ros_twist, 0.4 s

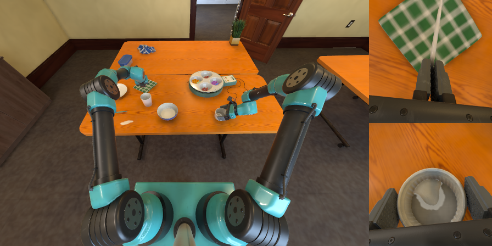R 621 -265 40, 28 77 -58, 94 -34 0, 93. L 891 339 82, 52 12 -85, 23 -97 0, 6. Camera 42 0 750, 57 0 -82, 0 -100 0

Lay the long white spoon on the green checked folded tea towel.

right_twist: {linear: {x: -0.002, y: -0.009, z: 0.002}, angular: {x: 0.00, y: 0.00, z: 0.00}}
right_gripper: {position: 0.094}
left_twist: {linear: {x: 0.045, y: 0.014, z: -0.075}, angular: {x: 0.00, y: 0.00, z: 0.02}}
left_gripper: {position: 0.000}
